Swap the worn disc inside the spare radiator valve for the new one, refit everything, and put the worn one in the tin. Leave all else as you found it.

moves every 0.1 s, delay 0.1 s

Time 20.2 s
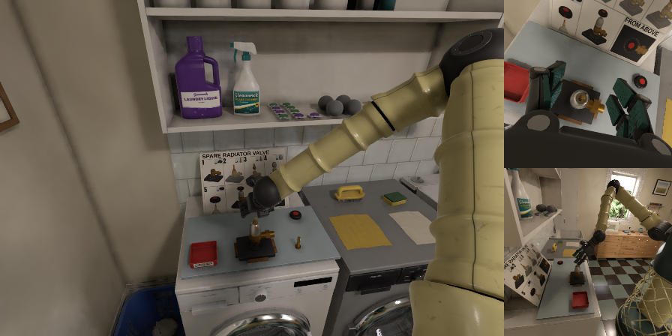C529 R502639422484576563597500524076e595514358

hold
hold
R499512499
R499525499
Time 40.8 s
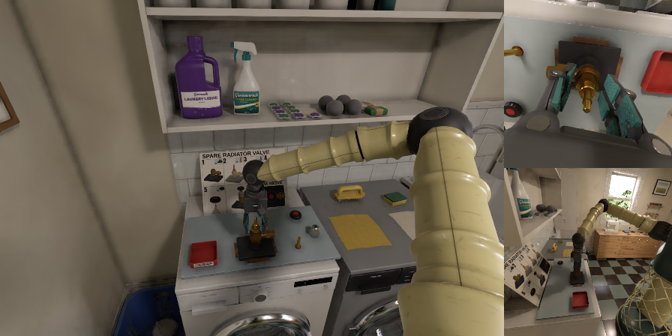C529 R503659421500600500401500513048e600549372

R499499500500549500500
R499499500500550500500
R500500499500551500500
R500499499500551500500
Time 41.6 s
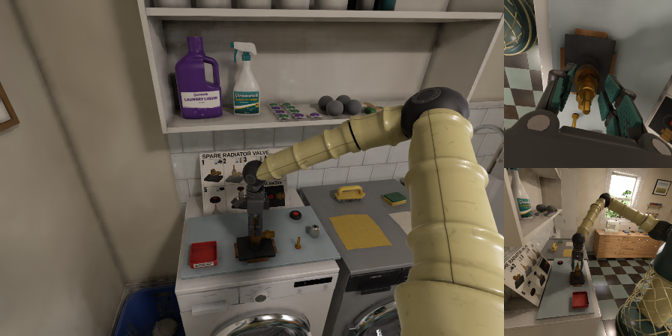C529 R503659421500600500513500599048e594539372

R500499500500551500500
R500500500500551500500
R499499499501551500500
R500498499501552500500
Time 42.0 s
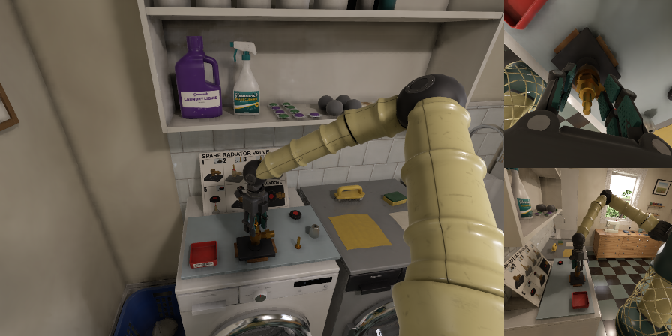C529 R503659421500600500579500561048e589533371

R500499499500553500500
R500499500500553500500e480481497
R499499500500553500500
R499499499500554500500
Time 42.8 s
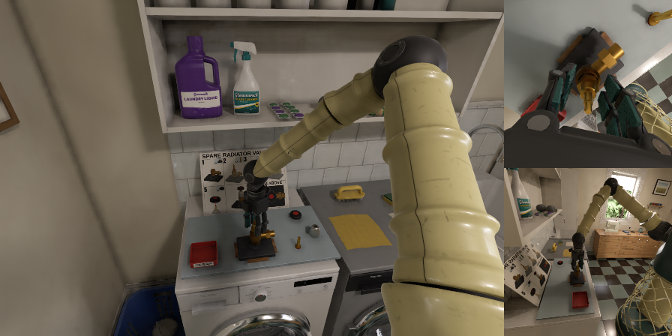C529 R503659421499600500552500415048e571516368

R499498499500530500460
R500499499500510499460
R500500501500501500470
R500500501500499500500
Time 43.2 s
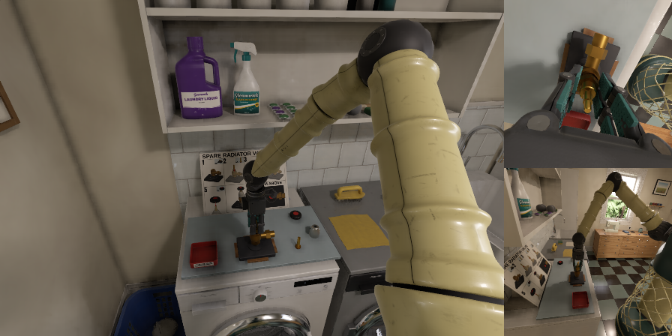C529 R503659420500600500517500401030e562511367

hold
hold
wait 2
R500499501500475500500
R500498501500451500500
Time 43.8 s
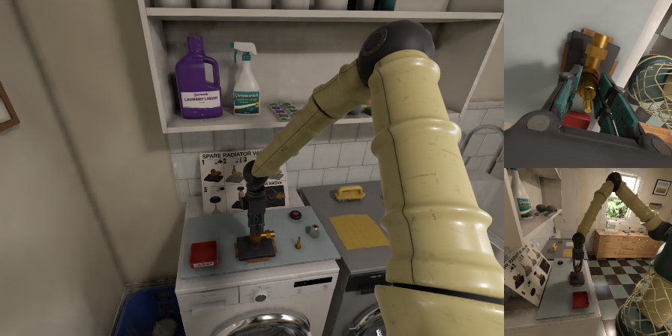C529 R503659420500600500517500401030e562511367

R500497501500443500500e532520505
R500496500500442500500
R499496500500443500500
R499496500499445500500
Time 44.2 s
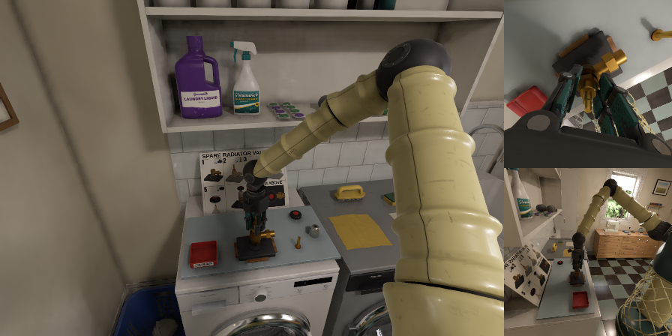C529 R503658420500600500576500435030e575519368

R499496500499446500500
R499496500500446500500
R499496500500446500500
R499497500500447500500e515513501
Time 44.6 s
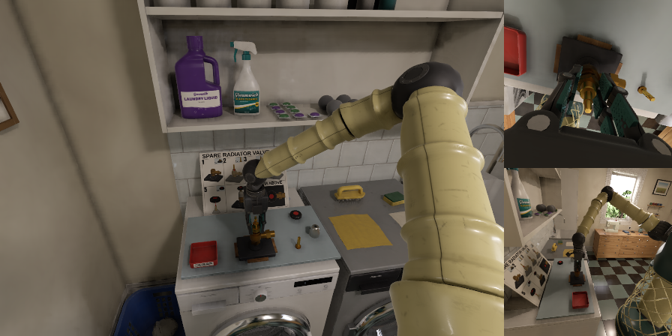C529 R503658420500600500597500523030e585528370

R500497500500448500500
R500497500500449500500
R500497500499449500500
R500497500499448500500
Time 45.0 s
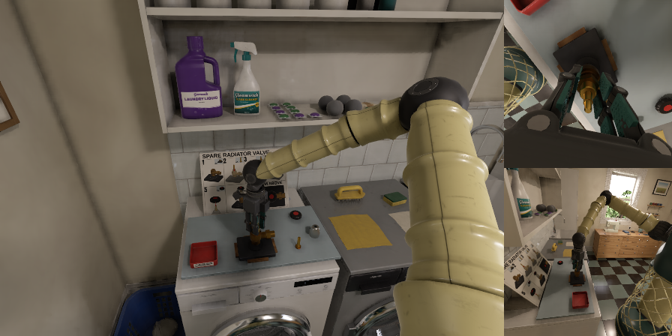C529 R503658420500600500551500586030e591535371

R499497500500448500500e514518501
R500497500500448500500
R500497500499449500500
R499497500499449500500
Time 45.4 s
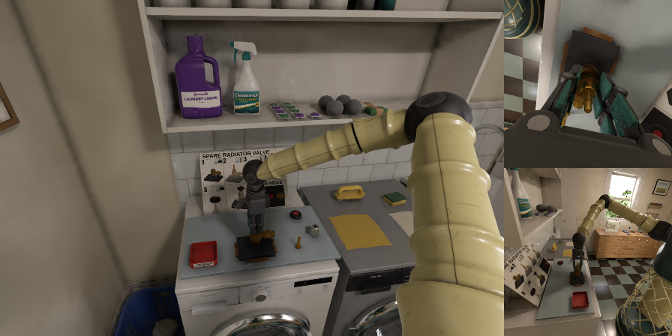C529 R503658420500600500474500597030e596542372

R499498500500448500500
R499498500500449500500
R499498500500450500500
R499498500500451500500
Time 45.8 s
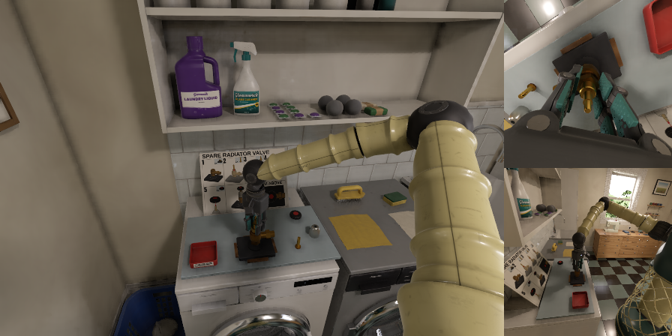C529 R503658420500600500413500550030e599546372

R499498500500451500500
R499498500500451500500
R499498500500451500500
R499498500500453499500
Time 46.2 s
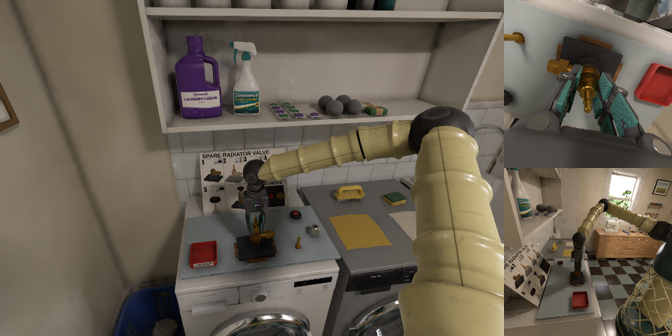C529 R503658420500600500403500477030e601549372

R498498500500469499500
R498498500500489500500
hold
hold
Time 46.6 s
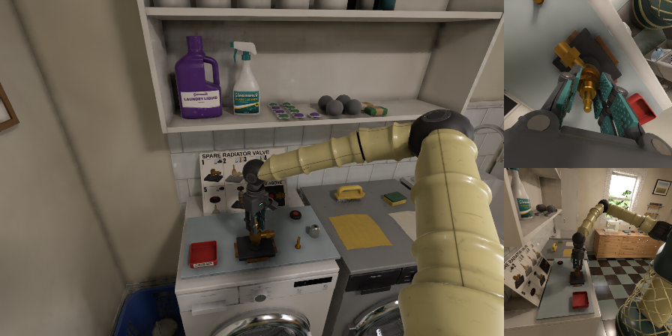C529 R503658420500600500423500436030e601550372

R498492500
R498484500
R498474500
R499467499501500500500
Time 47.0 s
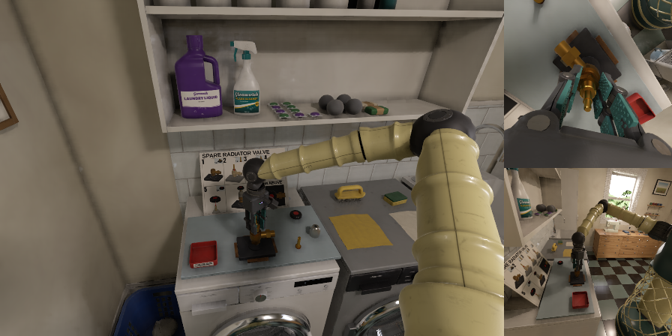C529 R503656420500600499423499436029e602550371

R499465498
R498476497
hold
hold
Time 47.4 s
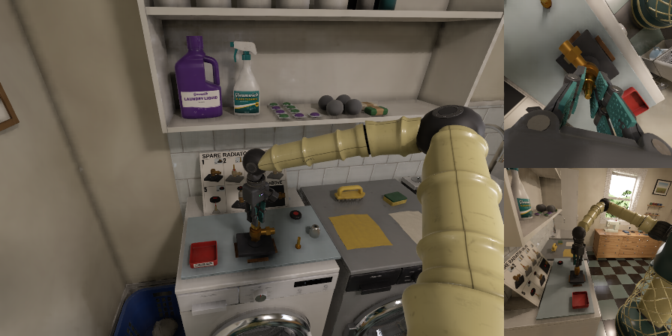C529 R503649420500600500424500435019e604548370

hold
hold
R498488497
R497487496
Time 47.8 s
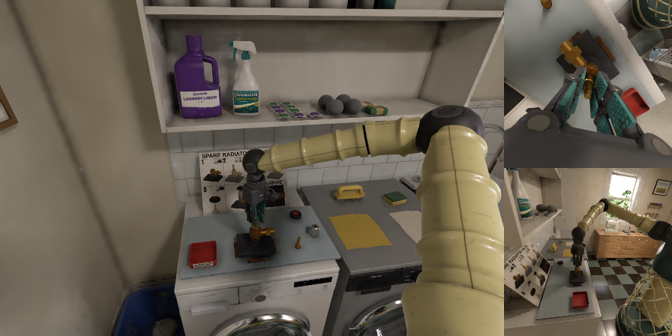C529 R503649420500600500424500436019e603548369

R498487496
hold
hold
R500491498
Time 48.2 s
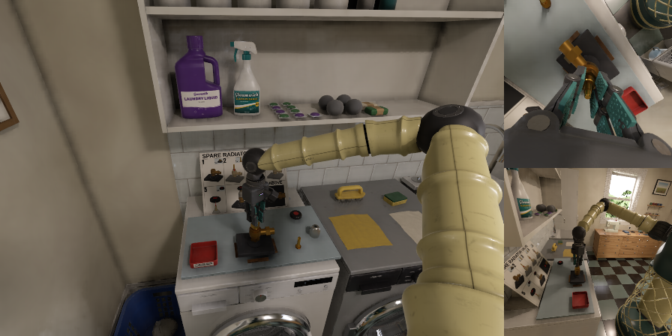C529 R503648420500600500424500436019e603547369

hold
R499500497
R499493498
R500493498
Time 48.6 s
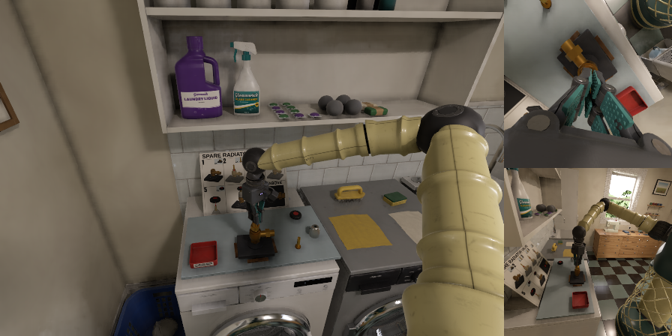C529 R503647420500600500424500436002e603547370

hold
hold
hold
hold
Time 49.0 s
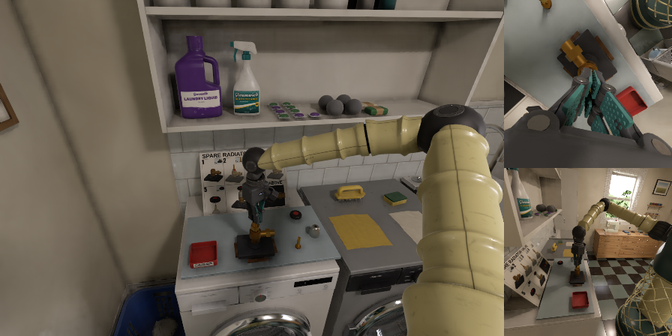C529 R503647420500600500424500435002e603547369

R500501498500500500540
R500501498500500500540
R500501498500500500540
R500502499500500500523
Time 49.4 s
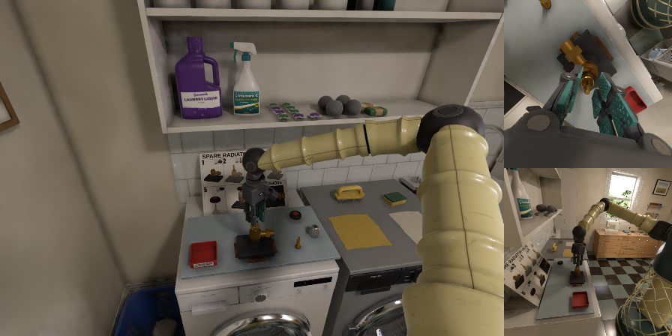C529 R503647420500600500424500435041e603547370

hold
R500500499
hold
hold
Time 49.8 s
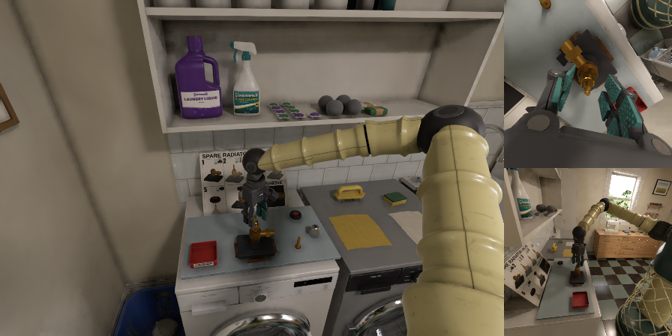C529 R503648420499600500424500435050e603547370

hold
hold
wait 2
R500501501
R500502501
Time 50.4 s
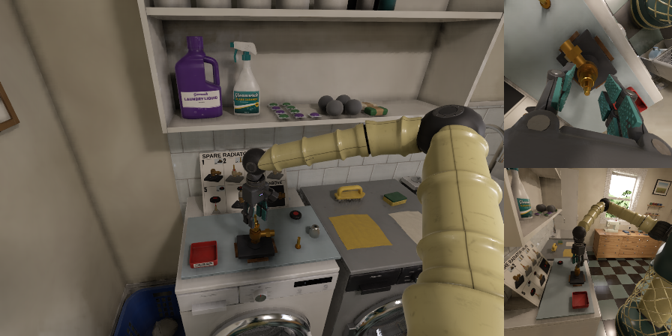C529 R503648420500600500424500435050e604547370

hold
hold
hold
R499499500500522500505
R499500500500544500510
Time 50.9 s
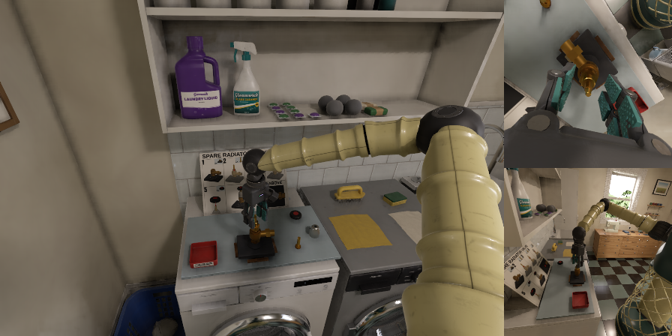C529 R503648421500600500424500435050e603548370

R499502500500551500500
R500503499500551500500
R500503499500551500500
R500504500500551500500
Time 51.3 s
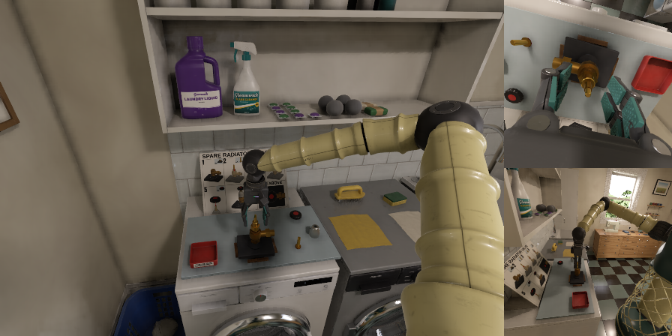C529 R503649421500600500400500503060e602545370

R499505500500550500500e488484500
R499507499500550499505e483477500
R499507500501551499500e484481500
R500508500501551500500
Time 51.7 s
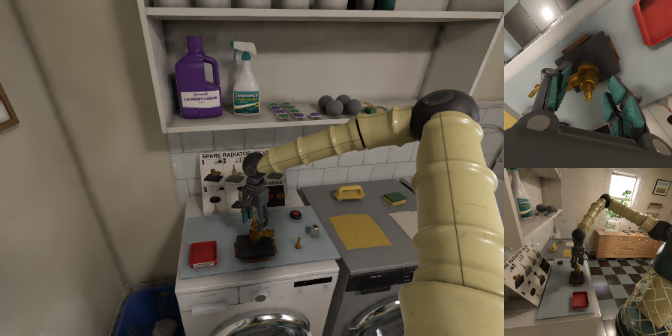C529 R503652421500600500431500572063e596539370

R501511500500547501497
R500515500500529500500
R499519499
R499516499500501500500
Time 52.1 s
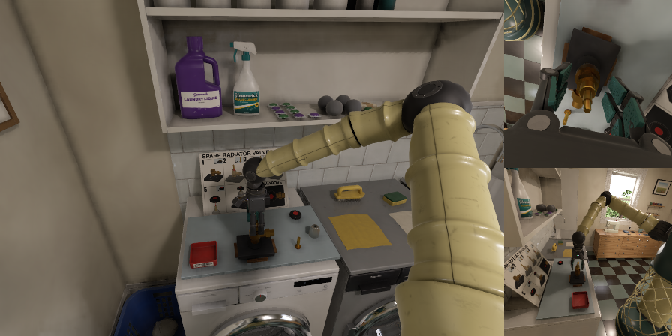C529 R503658421500600500488500599062e591536371

R500510499500500500460
R500504499501500500460
R500501499501500500460
R500500500500500500490
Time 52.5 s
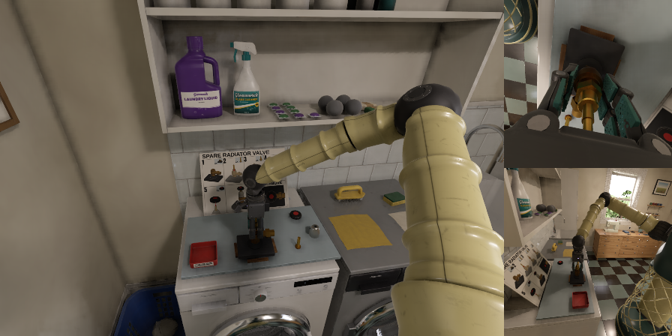C529 R503663421500600500490500599042e590537373

R500500500500500500490
R500500500500500500490
hold
hold
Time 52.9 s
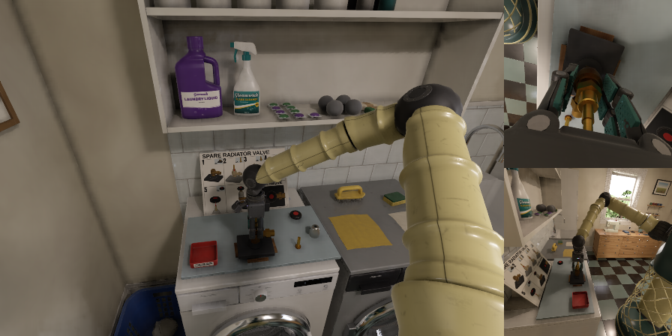C529 R503663421500600500490500599042e590538373

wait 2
R500498500500499500500
R500496500
R500494499500498500500
R500493499
R500492499500498500500
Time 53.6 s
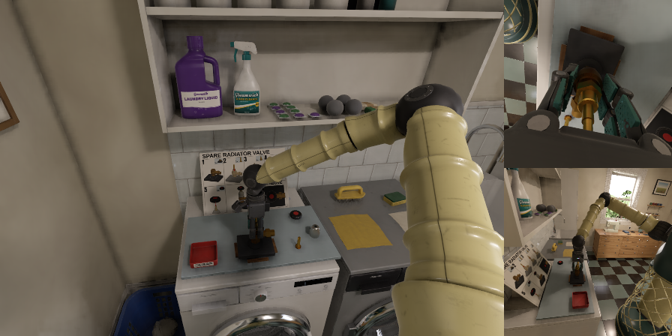C529 R503663420500600500489500599042e591537372

R499491498501497500500
hold
hold
hold
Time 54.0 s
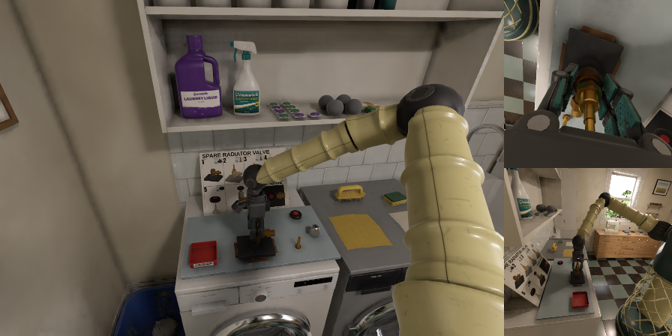C529 R503663420500600500486500599042e591538372

R499491500
R498491501
hold
R498493500501499500500
